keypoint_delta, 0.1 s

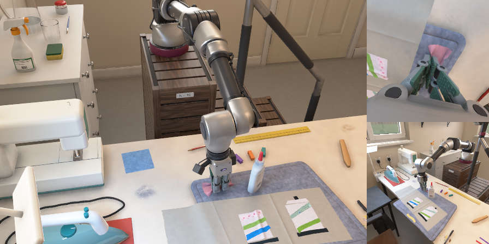R 131 871 758, 12 99 3, -27 0 96, 2. Camera 911, 1 63 78, 100 -2 0

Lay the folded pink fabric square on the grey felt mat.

R501502499505499477492500521
